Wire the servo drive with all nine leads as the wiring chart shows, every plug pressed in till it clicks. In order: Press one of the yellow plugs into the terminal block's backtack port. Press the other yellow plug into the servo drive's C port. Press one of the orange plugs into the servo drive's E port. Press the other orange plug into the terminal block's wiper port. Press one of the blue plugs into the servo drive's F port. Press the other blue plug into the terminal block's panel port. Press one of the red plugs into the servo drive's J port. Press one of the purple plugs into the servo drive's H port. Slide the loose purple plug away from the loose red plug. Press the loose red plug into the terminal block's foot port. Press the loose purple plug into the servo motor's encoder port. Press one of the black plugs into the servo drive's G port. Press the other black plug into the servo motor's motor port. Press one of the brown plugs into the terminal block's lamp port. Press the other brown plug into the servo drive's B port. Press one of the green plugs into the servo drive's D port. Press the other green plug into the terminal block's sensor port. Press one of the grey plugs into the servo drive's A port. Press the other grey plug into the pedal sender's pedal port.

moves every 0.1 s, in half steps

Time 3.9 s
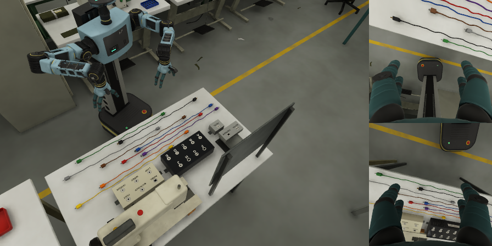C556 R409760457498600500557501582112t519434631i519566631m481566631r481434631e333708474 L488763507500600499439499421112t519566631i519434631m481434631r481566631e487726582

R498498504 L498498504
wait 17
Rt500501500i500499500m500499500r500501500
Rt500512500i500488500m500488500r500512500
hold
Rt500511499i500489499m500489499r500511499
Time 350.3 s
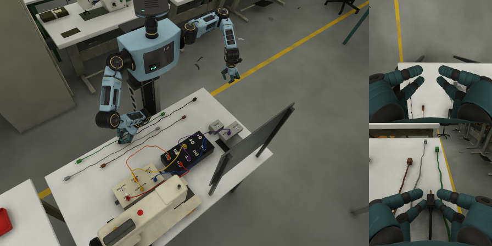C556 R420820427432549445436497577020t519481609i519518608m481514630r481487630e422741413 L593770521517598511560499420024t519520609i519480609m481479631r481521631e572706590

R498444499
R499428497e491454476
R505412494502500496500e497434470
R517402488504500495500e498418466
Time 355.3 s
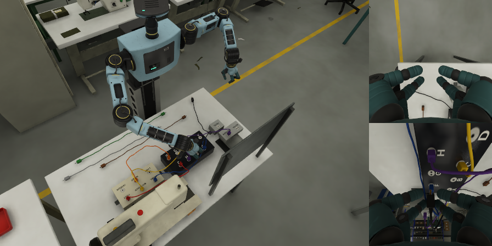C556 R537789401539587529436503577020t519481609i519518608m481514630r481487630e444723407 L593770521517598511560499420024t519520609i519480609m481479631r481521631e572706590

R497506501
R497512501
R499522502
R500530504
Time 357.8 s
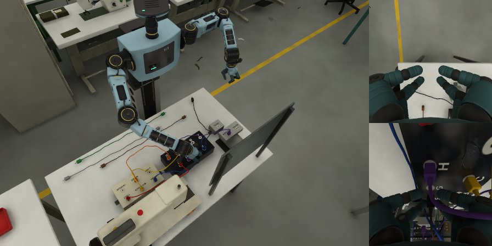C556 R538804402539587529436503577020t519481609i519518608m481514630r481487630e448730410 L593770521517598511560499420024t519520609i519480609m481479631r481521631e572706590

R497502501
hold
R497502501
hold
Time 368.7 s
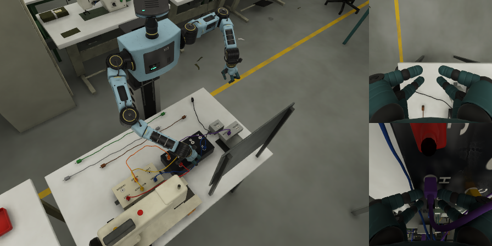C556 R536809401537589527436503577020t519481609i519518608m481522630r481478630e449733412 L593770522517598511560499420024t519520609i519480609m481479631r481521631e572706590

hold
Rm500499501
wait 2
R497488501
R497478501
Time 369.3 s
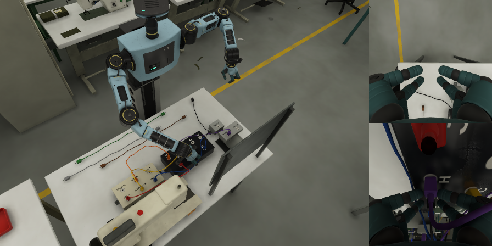C556 R536808401537589527436503577020t519481609i519518608m481521631r481479631e449733412 L593770522517598511560499420024t519520609i519480609m481479631r481521631e572706590

R499462502
R498450504
R498438504
R498432504
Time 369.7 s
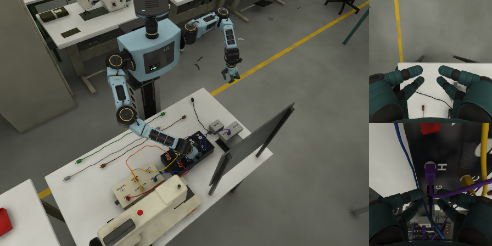C556 R536800401537589527436503577020t519481609i519518608m481521631r481479631e446730410 L593770522517598511560499420024t519520609i519480609m481479631r481521631e572706590

R499432502
R500436504
R501448503e498472490
R499460502
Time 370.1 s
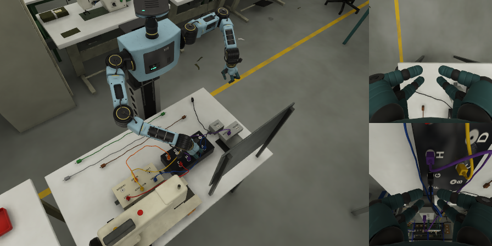C556 R537790401537589527436503577020t519481609i519518608m481521631r481479631e444725408 L593770522517598511560499420024t519520609i519480609m481479631r481521631e572706590

R497476501
hold
hold
R497498501
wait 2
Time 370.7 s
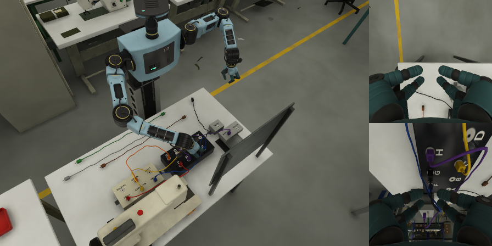C556 R537788401537589527436503577020t519481609i519518608m481521631r481479631e444723407 L593770521517598511560499420024t519520609i519480609m481479631r481521631e572706590

R489482499 L494500499503498499500
R478464494 L488500497505494498500
R466440488 L480502495508490497500
R452424484 L473504492511488494500
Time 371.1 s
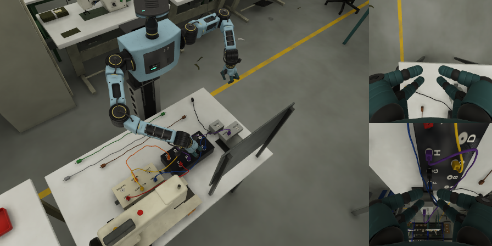C556 R533782400537589527436503577020t519481609i519518608m481521631r481479631e441721406 L592771521517597514563500422024t519520609i519480609m481479631r481521631e573706589

R438418482 L468504492514484493500
R428420480499500502500 L464504492516482494500
R417438479497500507500 L461506493516480494500
R409458477491500514500e441466494 L461508493517480492500
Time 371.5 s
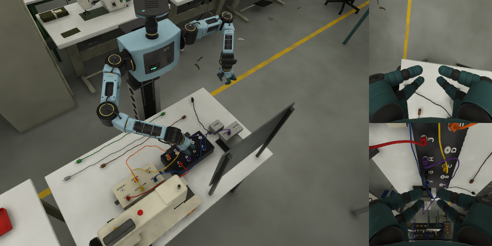C556 R522770397536590525437503577020t519481609i519518608m481521631r481479631e430716404 L586772520519595525571505429024t519520609i519480609m481479631r481521631e578708583

R404472475485498522500 L463510494517480492500
R398480472481498526500 L464512492517480492500
R391482469479500530500 L464514492516480494500
R385484466479500530500 L461516493518480495500
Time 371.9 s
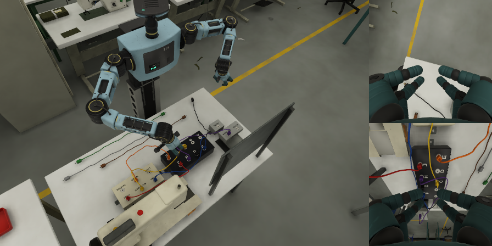C556 R507767392525595517436503577020t519481609i519518608m481521631r481479631e420711404 L581773519519592535578507438024t519520609i519480609m481479631r481521631e583709574

R382484465478500532500 L460516495518480495500
R377486465478500532500 L460516497519480493500
R375488466477500531500 L461516497517480492500
R374490468477500531500e440482516 L461518497516480494500
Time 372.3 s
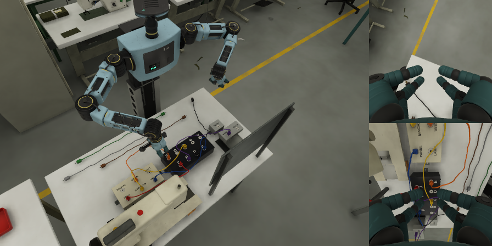C556 R484765385507600503436502577020t519481609i519518608m481521631r481479631e409708406 L574777518518586547586510449024t519520609i519480609m481479631r481521631e586712565

R376490473477500531500 L462518496516480494500
R380492477478500532500 L461518497516480494500
R383492481478500532500 L460518497516480494500e509514442
R386494484478500532500 L459518498516480494500
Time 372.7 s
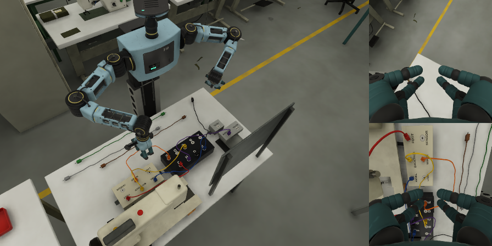C556 R464764381490599490436501577020t519481609i519518608m481521631r481479631e399706410 L568780518514581557591512461024t519520609i519480609m481479631r481521631e588716556

R386498489476500533500 L459520498517480492500e506504439
R385502490475500535500 L459522498517480492500e505500436
R382512493475500535500 L458524500516480494500e504498435
R381522495475500535500 L458524500516478494500e502498439
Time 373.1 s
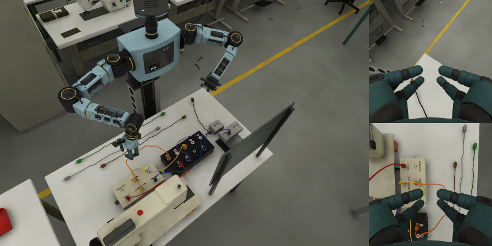C556 R445765378472593476436500576020t519481609i519518608m481521631r481479631e389706415 L561783517510574566596511473024t519520609i519480609m481479631r481521631e589716546

R379530499475500535500 L454524503516478494500e498500442
R380534501474500536500 L453524507516478494500e496502443
R385540506474500536500 L449528509516480494500
R392544509475500535500 L451530510516480494500
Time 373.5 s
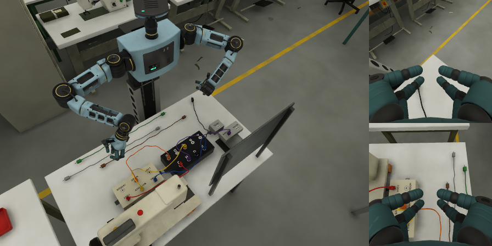C556 R427769378457583465436499576020t519481609i519518608m481521631r481479631e380708422 L554787518505568573598509484024t519520609i519480609m481479631r481521631e589717536

R405550515475500535500 L451532510516480494500
R415556522475500535500 L452534508516478494500
R430562527476500533500 L455536507516478494500
R441568532478500529500 L458538505516480494500
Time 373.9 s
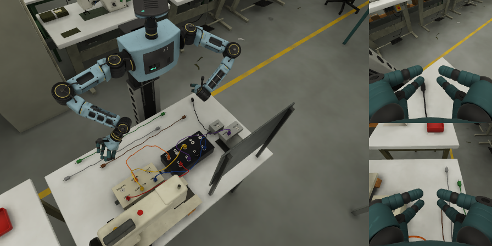C556 R411778380442568454436498577020t519481609i519518608m481521631r481479631e377710426 L545792520499560580600507497024t519520609i519480609m481479631r481521631e586722530

R450582536480500524500 L462540500516480494500
R454596538484500521500e534524470 L466544497516480494500
R464608534484500519500 L474550494513482495500
R473614529487498518500 L481556493509486495500
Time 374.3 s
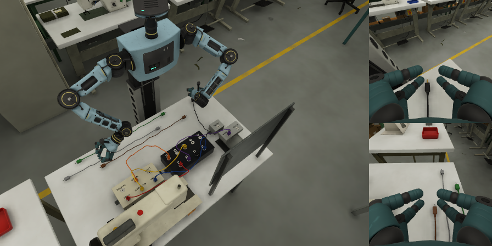C556 R402795385433553447437497577020t519481609i519518608m481521631r481479631e382714422 L539800519491551585600503509024t519520609i519480609m481479631r481521631e583729524

R485612522 L486560493506490496500
R492602516496500505500 L487562494
R498582510 L490554498501496498500
R499562506e541530484 L493544501
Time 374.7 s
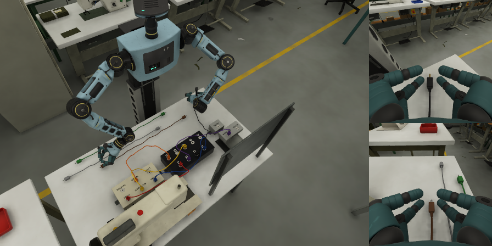C556 R401810387431548446437497577020t519481609i519518608m481521631r481479631e392723416 L537809518488549586599501513024t519520609i519480609m481479631r481521631e578735520

R500536504 L496528503500498500500
L499514502
R501504503
hold
hold
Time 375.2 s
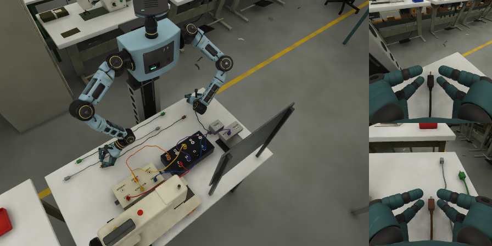C556 R401815387432549446437497577020t519481609i519518608m481521631r481479631e395725414 L537813518488549586599501514024t519520609i519480609m481479631r481521631e577737519

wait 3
R501498503
R503496504 L501500503
hold
hold
L501500503
hold
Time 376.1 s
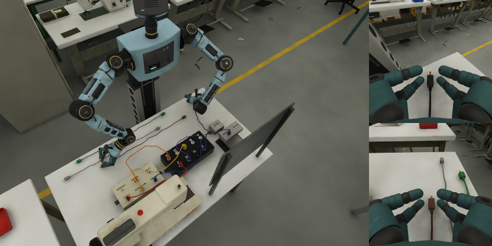C556 R401815387432549446437497577020t519481609i519518608m481521631r481479631e395725414 L537813518488549586599501514024t519520609i519480609m481479631r481521631e577737519

hold
L501502503
L501508503
L500512504
L500514504
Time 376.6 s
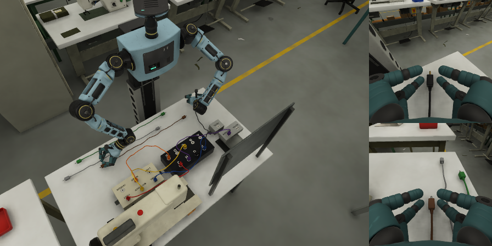C556 R401815387432549446437497577020t519481609i519518608m481521631r481479631e395725414 L537814518488549586599501514024t519520609i519480609m481479631r481521631e577737519

L500512504
L499514502
L499514502
L501516503
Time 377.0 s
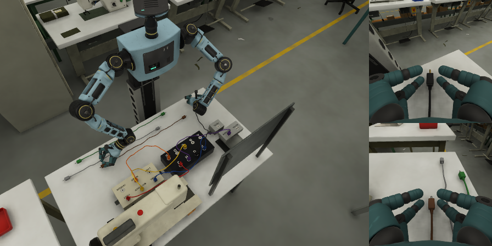C556 R401815387432549446437497577020t519481609i519518608m481521631r481479631e395725414 L537816518488549586599501514024t519520609i519480609m481479631r481521631e576739519

L501514503
L501514503
L501514503
L501516503
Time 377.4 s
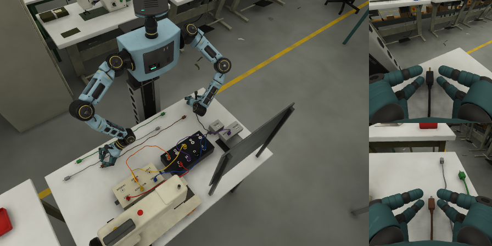C556 R401815387432549446437497577020t519481609i519518608m481521631r481479631e395725414 L537819518488549586599501514024t519520609i519480609m481479631r481521631e575740518

L501512503
L501508503
hold
hold
L499500502r500501500
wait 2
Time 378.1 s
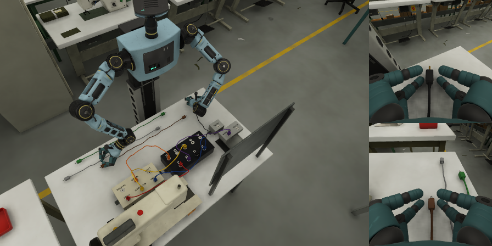C556 R401815387432549446437497577020t519481609i519518608m481521631r481479631e395725414 L537820518488549586599501514024t519520609i519480609m481479631r481521631e574741518

Lr500501500
L499498502
L496496503
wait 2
L499498502r500499500
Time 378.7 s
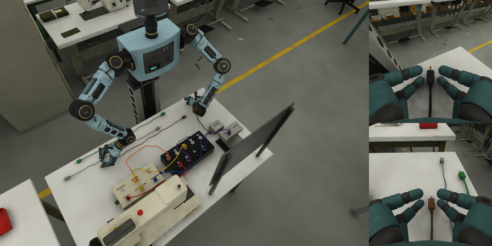C556 R401815387432549446437497577020t519481609i519518608m481521631r481479631e395725414 L537820518488549586599501514024t519520609i519480609m481479631r481522631e574741518

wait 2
Lm500511499r500490499
Lm500516494r500484494
Lm500516494r500484494
Lm500516493r500484493
